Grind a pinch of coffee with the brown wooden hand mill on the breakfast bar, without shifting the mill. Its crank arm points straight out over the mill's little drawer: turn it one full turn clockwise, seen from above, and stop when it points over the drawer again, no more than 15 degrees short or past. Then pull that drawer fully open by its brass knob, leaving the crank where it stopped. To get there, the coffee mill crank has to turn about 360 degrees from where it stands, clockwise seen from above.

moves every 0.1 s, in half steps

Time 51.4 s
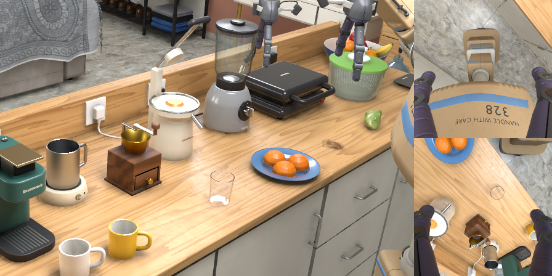C525 R550642695500600500507500400126t500426646i500574647e590566656 L583610594500600500493500600126t500575646i500426647e630551549

R503496497 L503498497
R503500497 L503500497
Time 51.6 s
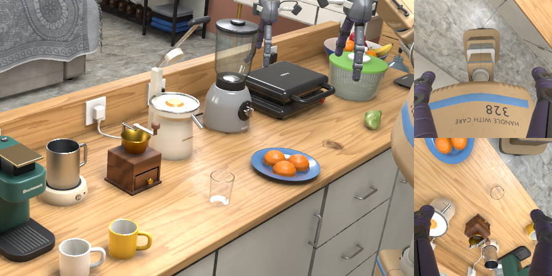C525 R550642695500600500507500400126t500426646i500574647e590566656 L583610594500600500493500600126t500575646i500426647e630551549

R503508497e497512503 L503508497e498510499
R503516497e497524503 L503518497e499520496
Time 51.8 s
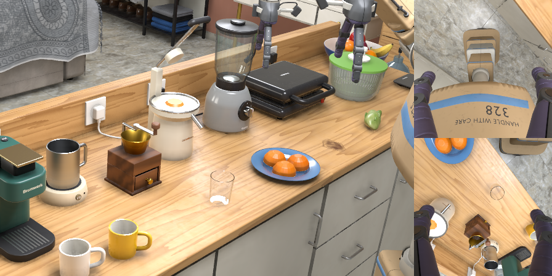C525 R550644695500600500507500400126t500426646i500574647e590567656 L583611594500600500493500600126t500575646i500426647e630552549

R503526497e497534505 L505526495e499530498
R504534499e497540503 L505534496e499536498
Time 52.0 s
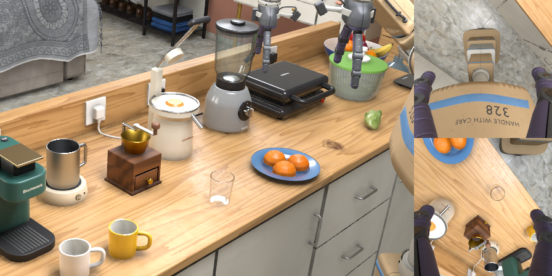C525 R550647695500600500507500400126t500426646i500574647e590570656 L583615594500600500493500600126t500575646i500426647e630555548

R506542498e494548502 L503544497e497542497
R503550497e492552500 L503552497e495544495
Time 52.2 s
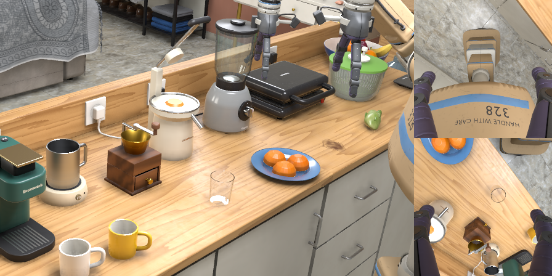C525 R550653695500600500507500400126t500426646i500574647e589575656 L583620594500600500493500600126t500575646i500426647e630559548

R503548497e494550502 L503550497e495544497
R503540497e497546503 L503540497e496542501
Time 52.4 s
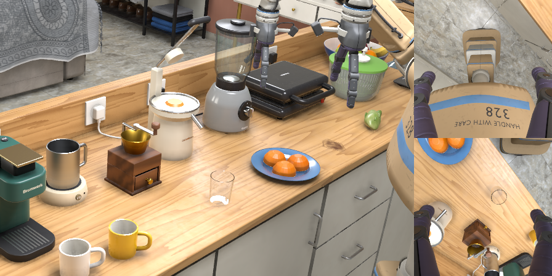C525 R550658695500600500507500400126t500426646i500574647e589580655 L583625594500600500493500600126t500575646i500426647e630563547

R503538497e497544503 L503538497e496544501
R503538497e497544503 L503538497e496542501
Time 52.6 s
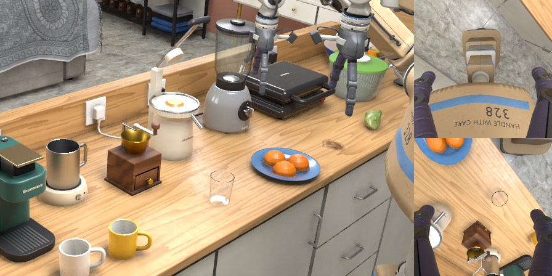C525 R550662695500600500507500400126t500426646i500574647e589585655 L583630594500600500493500600126t500575646i500426647e630567547

R503536497e497544503 L503538497e498542501
R503538497e497544503 L503540497e496544501
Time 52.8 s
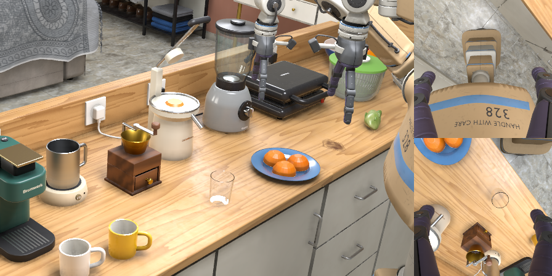C525 R550667695500600500507500400126t500426646i500574647e589589655 L583634594500600500493500600126t500575646i500426647e630572547

R503536497e497544505 L503538497e497544503
R504540499e497546503 L503540497e496544501
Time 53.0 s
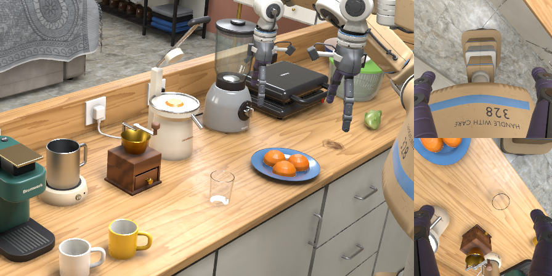C525 R550671694500600500507500400126t500426646i500574647e588594655 L583639594500600500493500600126t500575646i500426647e630576547

R504538499e497546503 L503538497e498544501
R503540497e497546503 L503540497e496544501
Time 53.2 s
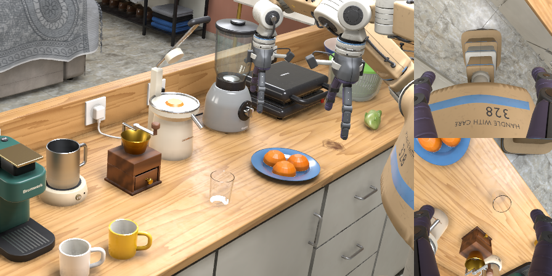C525 R550676695500600500507500400126t500426646i500574647e588598655 L583643594500600500493500600126t500575646i500426647e630580546

R503538497e497544503 L503540497e497544503
R503536497e497542505 L503536497e497542503
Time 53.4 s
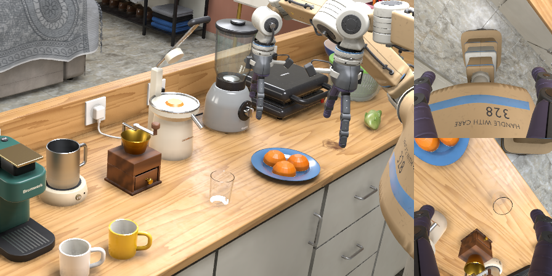C525 R550680695500600500507500400126t500426646i500574647e588603655 L583648594500600500493500600126t500575646i500426647e630585546

R504536499e497542503 L503538497e497542503
R504536499e497542503 L503536497e496542501
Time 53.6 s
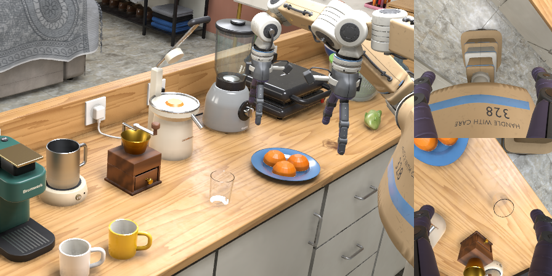C525 R550684695500600500507500400126t500426646i500574647e588607655 L583652594500600500493500600126t500575646i500426647e630589546

R503536497e497544503 L504538499e496542501
R503536497e497544503 L503538497e496542501
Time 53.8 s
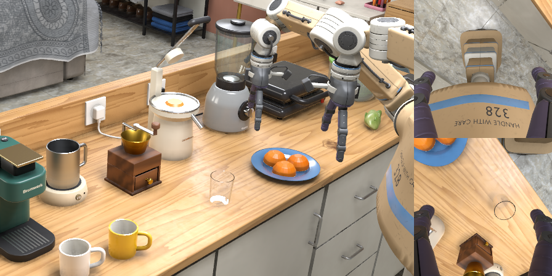C525 R550689695500600500507500400126t500426646i500574647e588612655 L583656594500600500493500600126t500575646i500426647e630593546

R503538497e497544503 L503540497e496542501
R503540497e497544503 L503540497e496542501
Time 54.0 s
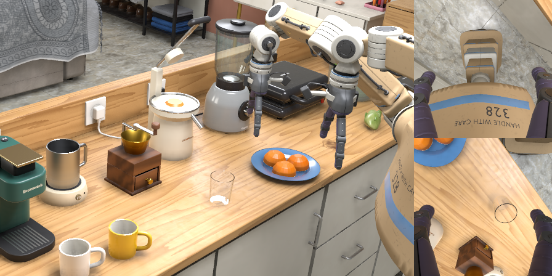C525 R550693694500600500507500400126t500426646i500574647e588616655 L583661594500600500493500600126t500575646i500426647e630598546

R501538498e497544503 L503538497e497544503
R502536499e495544504 L503536497e496544501
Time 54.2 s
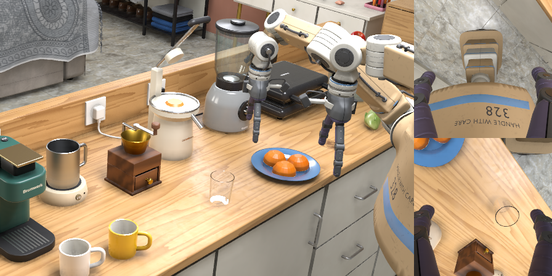C525 R550698694500600500507500400126t500426646i500574647e587621655 L583665594500600500493500600126t500575646i500426647e630602546

R504536499e495544504 L503536497e496542501
R503532497e497542503 L503534497e499542502
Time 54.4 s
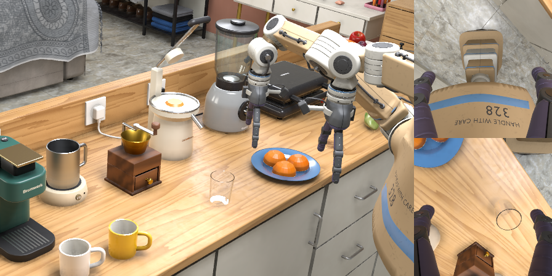C525 R550702695500600500507500400126t500426646i500574647e587625654 L583669594500600500493500600126t500575646i500426647e630606546

R503524497e499538504 L503526497e499542502
R503512497e499526504 L503514497e499528502
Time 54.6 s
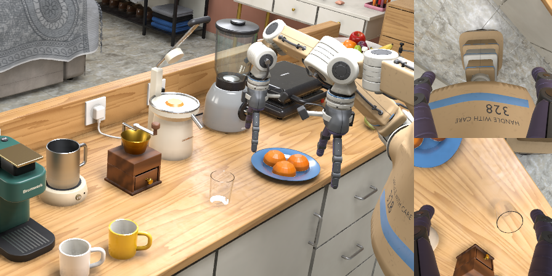C525 R550704695500600500507500400126t500426646i500574647e587629654 L583672594500600500493500600126t500575646i500426647e630610546

R504506499 L504506499
hold
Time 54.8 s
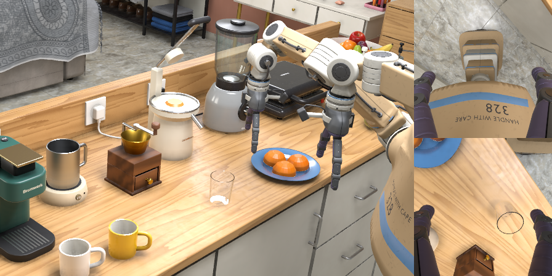C525 R550705695500600500507500400126t500426646i500574647e587631655 L583672594500600500493500600126t500575646i500426647e631612546

hold
R503498497
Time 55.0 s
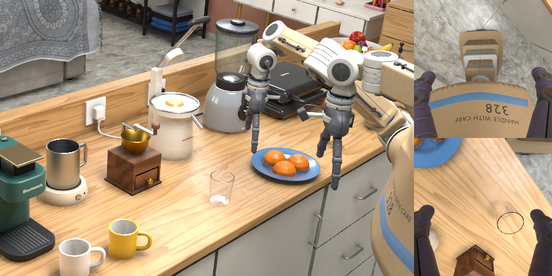C525 R550705695500600500507500400126t500426646i500574647e587631655 L583672594500600500493500600126t500575646i500426647e630612546

hold
R501496498501498502500
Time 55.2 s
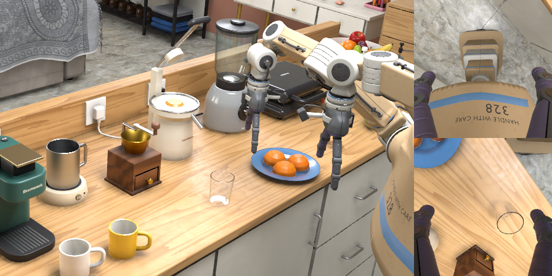C525 R550705695500600500507500400126t500426646i500574647e587631655 L583672594500600500493500600126t500575646i500426647e630612546

R493488496502490506500
R481476493501478510500e514484504
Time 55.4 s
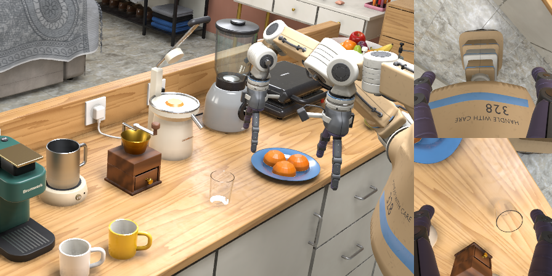C525 R548703694498600500512501401126t500426646i500574647e587630654 L583672594500600500493500600126t500575646i500426647e630612546

R468466490502464516500e523474506
R460458490506456521500e526472505
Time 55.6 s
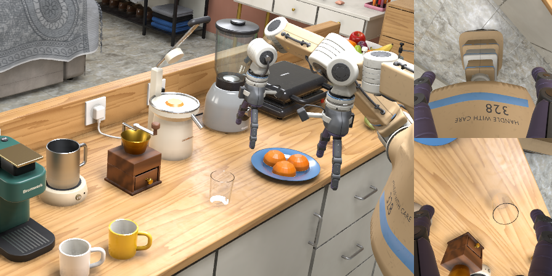C525 R544700693491600500526503404126t500426646i500574647e590627655 L584672594500600500493500600126t500575646i500426647e630612546

R456456490509452524500e525476501
R453456488511452524500e521480502
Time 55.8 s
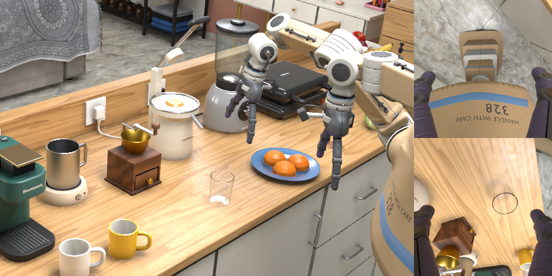C525 R539695693482598501543509410126t500426646i500574647e593625655 L584672594500600500493500600126t500575646i500426647e630612546

R453458488513452523500e512488499
R453460488515454523500e503496497
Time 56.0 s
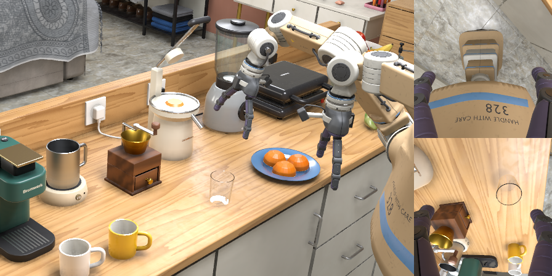C525 R533691691474597502557517420126t500426646i500574647e595623655 L584672594500600500493500600126t500575646i500426647e630612546

R453462486517454522500
R450462485517454522500
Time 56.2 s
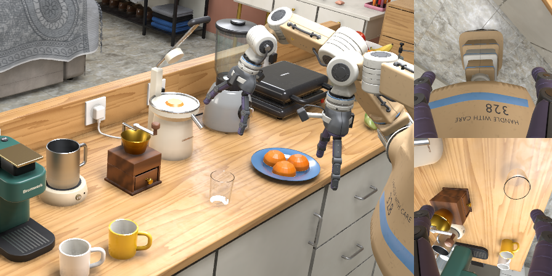C525 R527687690466594503568526432126t500426646i500574647e595623654 L583672594500600500493500600126t500575646i500426647e630612546

R450462485519454524500
R451464487521456523500
